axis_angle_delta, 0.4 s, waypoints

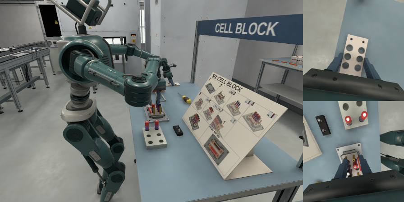R 364 -177 117, 0 0 -100, -100 0 0, 34. L 638 392 15, 37 0 -93, 0 -100 0, 61. Base. Camera 208 -950 484, 16 89 -42, 98 -18 -1

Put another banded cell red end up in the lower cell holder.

right position: -1.0 -11.2 -1.5; rotation: -0.35 0.91 0.23 0.2
left position: 0.0 0.0 0.0; gripper: 5.2
base: 0.0 0.0 0.0
